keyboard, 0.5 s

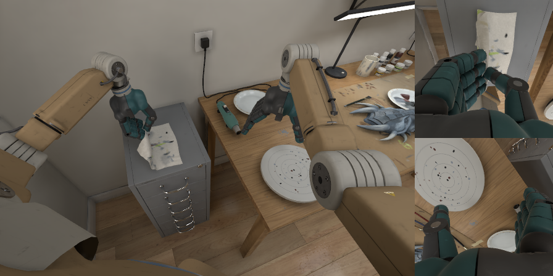R 239 514 489, 0 100 0, -91 0 42, 156, tips 0 -96 181, 43 93 184, 14 93 184, -14 93 184, -43 93 184. L -254 554 534, 10 99 4, 93 -10 35, 0, tips 0 14 181, 43 -5 184, 14 -5 184, -14 -5 184, -43 -5 184. Camera 678, 0 76 66, 100 0 0

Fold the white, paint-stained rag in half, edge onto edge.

R> a1 L> d19 f14 w8 k2 j5
